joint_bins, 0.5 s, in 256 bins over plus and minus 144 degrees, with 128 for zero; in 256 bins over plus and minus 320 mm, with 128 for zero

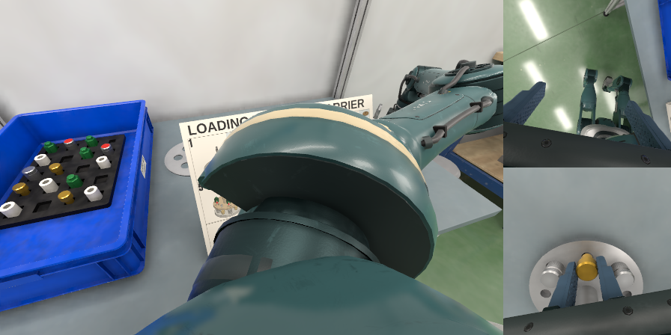R joints 83 133 -112 44 -66 75 104, -186 -757 55, 1 0 -100, 31 95 0, 27. L joints 157 43 -121 99 138 -103 48, 353 220 407, 0 0 -100, 0 -100 0, 110. Torso joints 320. Base. Head -72 42. Camera 55 -80 475, 23 -71 -67, -95 -31 0

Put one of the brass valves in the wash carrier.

130 128 126 127 128 127 128 2 128 128 128 128 128 128 128 255 128 128 128 128 128 128
